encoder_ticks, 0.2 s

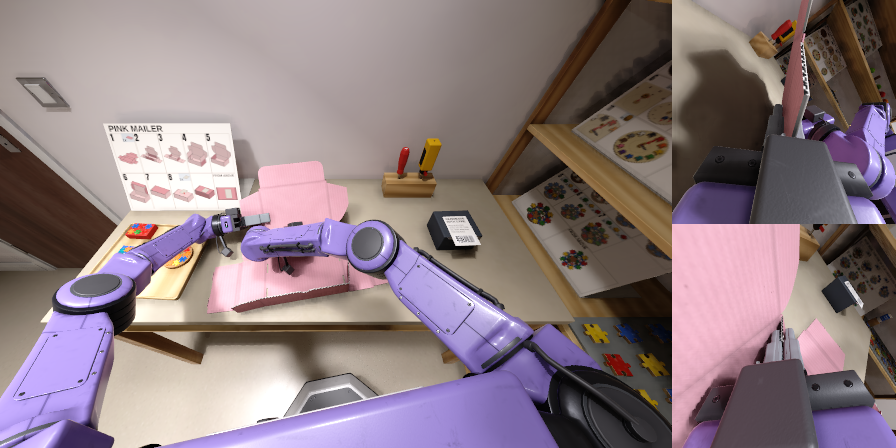R joints 85 -20 53 46 -58 -143 142, 562 -50 52, 32 -86 -40, -50 -51 70, 6. L joints 76 27 64 39 53 -95 -47, 632 124 85, 5 -100 0, -70 -3 71, 7. Torso joints 708. Base. Camera 126 -12 620, 63 -11 -77, -17 -99 0
3017,1819,2649,2575,1394,418,3666,6,2908,2359,2782,2494,2648,971,1517,7,708,0,0,2048

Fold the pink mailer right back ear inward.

3070,1890,2695,2716,1362,462,3676,0,2918,2364,2779,2508,2643,978,1516,0,704,0,0,2048
